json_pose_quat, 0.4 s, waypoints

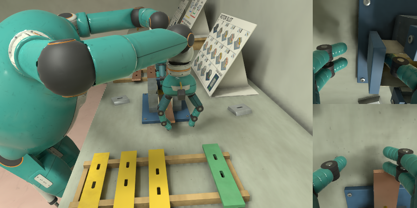R 444 -338 47, 0 0 -100, -99 11 0, 49, tips 0 -34 146, 12 32 147, -12 32 146. L 446 -34 52, 1 -1 -100, -11 -99 1, 48, tips 0 34 145, 12 -32 147, -12 -32 147. Base. Camera 305 -941 401, 11 90 -43, 99 -15 -5
{"right": {"position": [0.444, -0.338, 0.047], "rotation": [0.001, 0.666, -0.746, 0.000], "gripper": 0.049, "thumb": [0.000, -0.034, 0.146], "index": [0.012, 0.032, 0.147], "middle": [-0.012, 0.032, 0.146]}, "left": {"position": [0.446, -0.034, 0.052], "rotation": [0.006, 0.999, -0.054, 0.004], "gripper": 0.048, "thumb": [0.000, 0.034, 0.145], "index": [0.012, -0.032, 0.147], "middle": [-0.012, -0.032, 0.147]}, "base": [0.000, 0.000, 0.000]}

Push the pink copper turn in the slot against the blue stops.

{"right": {"position": [0.446, -0.321, 0.047], "rotation": [0.001, 0.666, -0.746, -0.001], "thumb": [0.000, -0.033, 0.145], "middle": [-0.012, 0.033, 0.146]}, "left": {"position": [0.446, -0.034, 0.049], "rotation": [0.002, 0.999, -0.054, 0.004], "gripper": 0.051, "thumb": [0.000, 0.035, 0.146]}}
